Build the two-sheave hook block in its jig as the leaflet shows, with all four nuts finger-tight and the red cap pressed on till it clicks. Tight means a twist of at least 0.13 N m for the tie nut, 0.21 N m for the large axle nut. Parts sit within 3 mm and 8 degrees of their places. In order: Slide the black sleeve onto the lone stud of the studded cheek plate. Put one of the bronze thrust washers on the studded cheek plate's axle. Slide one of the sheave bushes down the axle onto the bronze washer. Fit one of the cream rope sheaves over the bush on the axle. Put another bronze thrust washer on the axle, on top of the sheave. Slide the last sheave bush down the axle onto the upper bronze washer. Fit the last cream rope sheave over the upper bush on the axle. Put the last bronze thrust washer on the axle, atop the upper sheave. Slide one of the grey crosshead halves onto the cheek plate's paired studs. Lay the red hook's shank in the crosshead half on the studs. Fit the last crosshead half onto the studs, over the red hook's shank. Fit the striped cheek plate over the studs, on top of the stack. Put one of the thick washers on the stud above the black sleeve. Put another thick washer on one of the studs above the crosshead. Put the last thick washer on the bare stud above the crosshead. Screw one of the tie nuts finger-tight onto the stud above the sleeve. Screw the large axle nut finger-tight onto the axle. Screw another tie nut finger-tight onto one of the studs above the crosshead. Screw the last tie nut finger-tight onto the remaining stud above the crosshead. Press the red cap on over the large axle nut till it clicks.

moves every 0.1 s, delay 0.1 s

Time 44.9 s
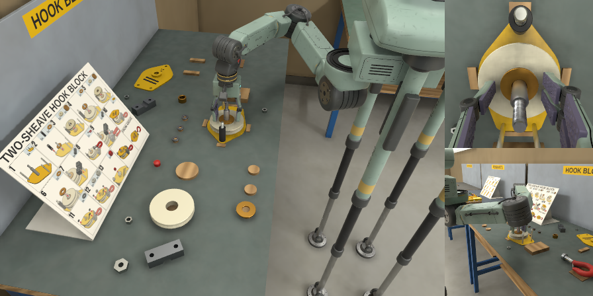C543 R505678488500600500402500518065e566624554

R500460500
R498454502500500500487
R488463511
R477477521
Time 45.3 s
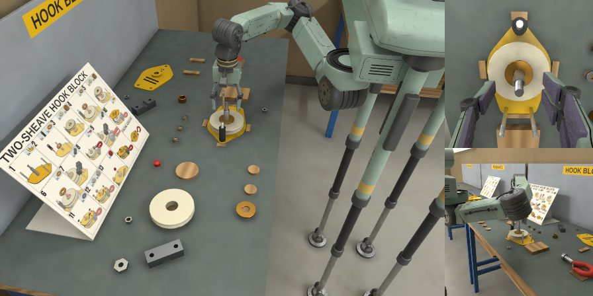C543 R505663488500600500402500518064e567617552

R467493529
R462504534
R461510536
R461511536
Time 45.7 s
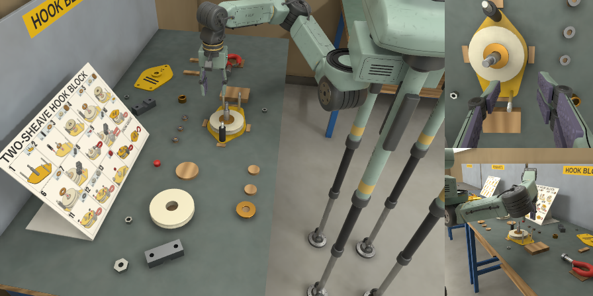C543 R492658499500600499402500518052e564616551

R461511535
R460511536
R460512536
R462514534
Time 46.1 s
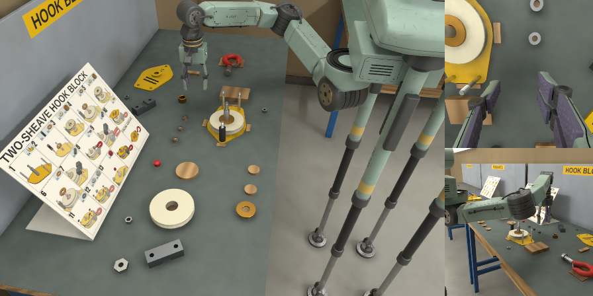C543 R476662514501600499402501518052e556620549

R470521526
R480528518
R490528509
R496522503
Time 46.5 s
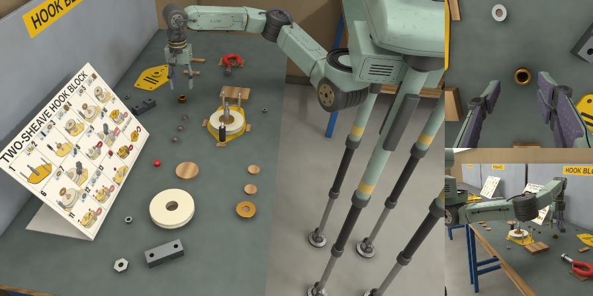C543 R463670525501600499402501518052e549625547

R500513500
hold
hold
hold
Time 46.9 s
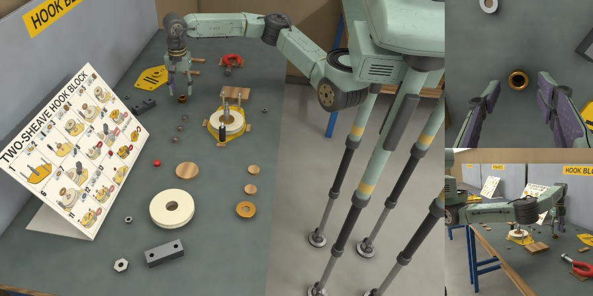C543 R462676526500600500402500518052e549628548

R500509500
R500517500
R501520500
R501517500
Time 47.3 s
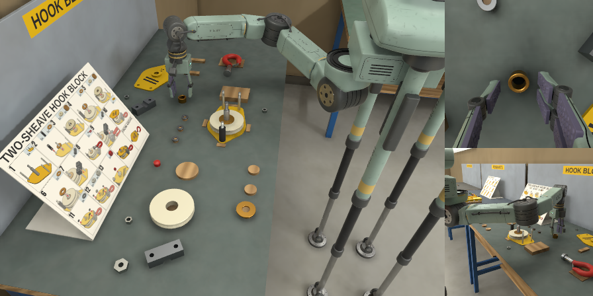C543 R463680526500600500402500518052e550629548

R500510500
hold
R500500500
R501500500500500500464
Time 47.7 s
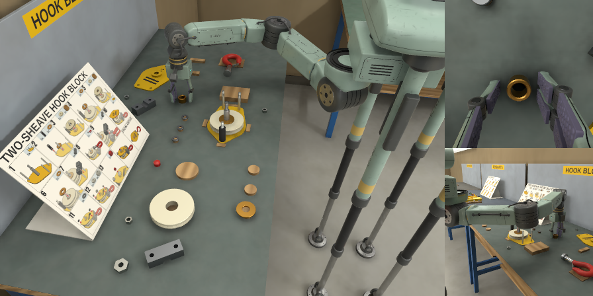C543 R463685526500600500402500519052e550632548

hold
R500500500
hold
hold
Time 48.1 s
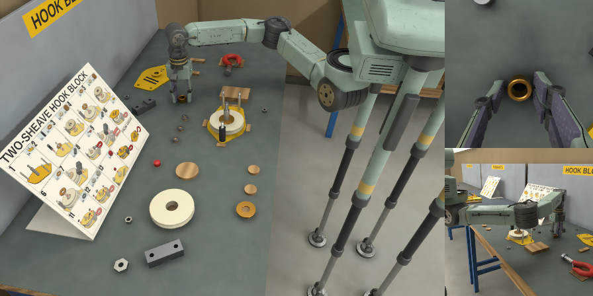C543 R463685526500600500402500519037e550632549

hold
hold
hold
R502489498
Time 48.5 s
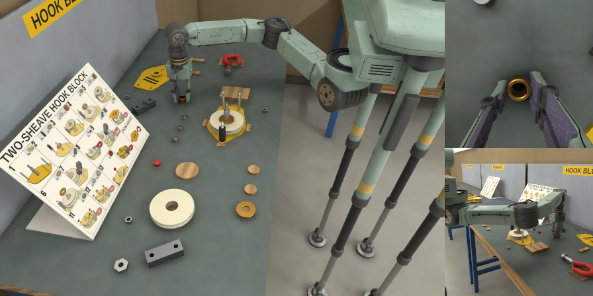C543 R463685526500600500402500519030e550632549

R506478494
R517471485
R526472476
R531474472
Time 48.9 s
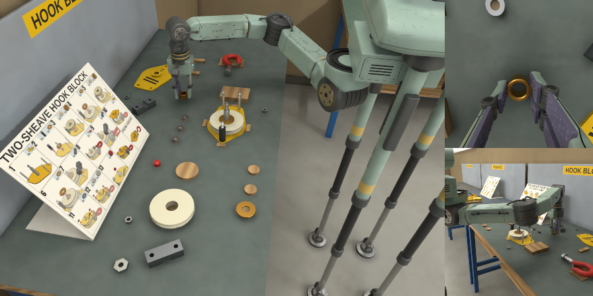C543 R466677523500600500402500518030e552628549

R533474470
R534474469
R535475469
R534475469
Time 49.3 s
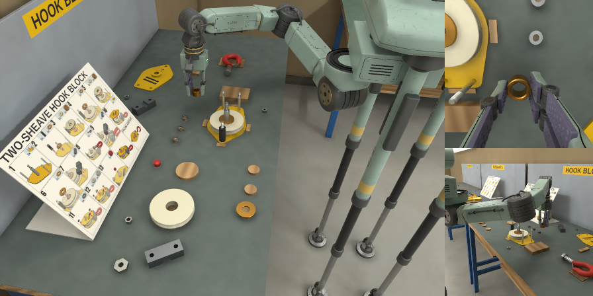C543 R480666510499600500402499518030e559621551

R533475469
R534475469
R534477469
R531488472
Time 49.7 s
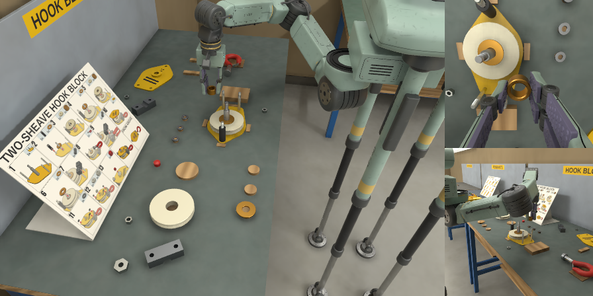C543 R494656497499600501402499518030e565615551

R525503477
R515517486
R506525495
R501526498
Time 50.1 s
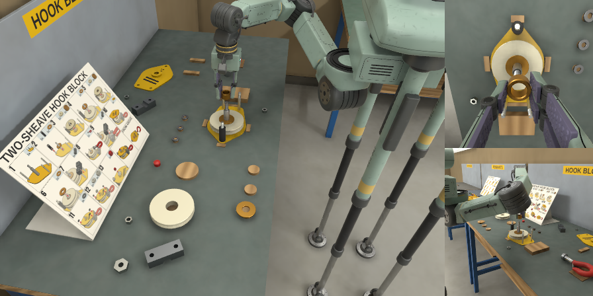C543 R505655488500600501402500518030e567613551

R500521500
R500512500
hold
hold
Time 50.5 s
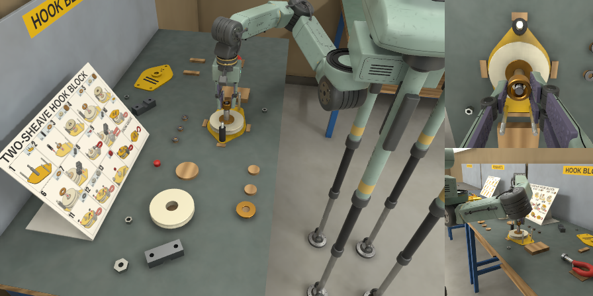C543 R505664488500600500402500518030e567617552

hold
R500503500
R500507500
R500508500
R500506500
